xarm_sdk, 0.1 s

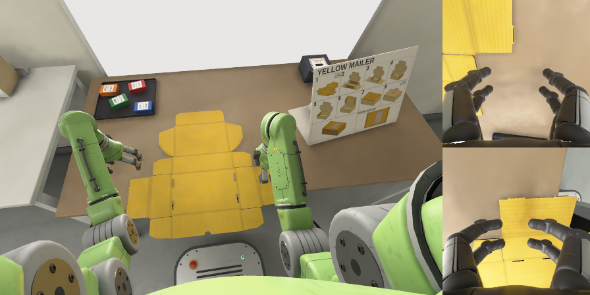R 393 -207 766, -7 0 -100, -100 3 7, 38, tips 19 -28 130, 18 26 130, -18 26 130, -18 -27 130. L 479 297 782, 1 -9 -100, 4 99 -9, 87, tips 18 53 147, 18 -51 147, -18 -52 147, -18 52 147. Base. Camera 99 -9 1496, 49 -7 -87, -13 -99 0
right.set_servo_cartesian([392.7, -206.7, 766.1, 175.8, 0.0, -91.8])
right.set_gripper_position(255)
right.move_thumb(18.6, -27.8, 130.5)
right.move_index(18.4, 26.0, 129.6)
right.move_middle(-18.4, 25.9, 129.6)
right.move_ring(-18.4, -26.9, 130.1)
left.set_servo_cartesian([478.6, 296.7, 781.5, -174.6, 0.8, 178.1])
left.set_gripper_position(589)
left.move_thumb(18.2, 52.7, 146.9)
left.move_index(18.4, -50.8, 146.6)
left.move_middle(-18.4, -51.6, 146.8)
left.move_ring(-18.4, 52.0, 146.9)
base.move(0.0, 0.0, 0.0)

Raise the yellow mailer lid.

right.set_servo_cartesian([375.9, -174.5, 764.9, 180.7, -0.1, -91.8])
right.set_gripper_position(225)
right.move_thumb(18.5, -24.6, 130.6)
right.move_index(18.4, 23.1, 130.8)
right.move_middle(-18.4, 23.5, 130.8)
right.move_ring(-18.4, -23.9, 131.2)
left.set_servo_cartesian([495.0, 282.3, 786.6, -166.3, 2.8, 177.6])
left.set_gripper_position(590)
left.move_thumb(18.2, 52.2, 146.7)
left.move_index(18.4, -50.3, 146.5)
left.move_middle(-18.4, -50.5, 146.7)
left.move_ring(-18.4, 50.3, 146.8)
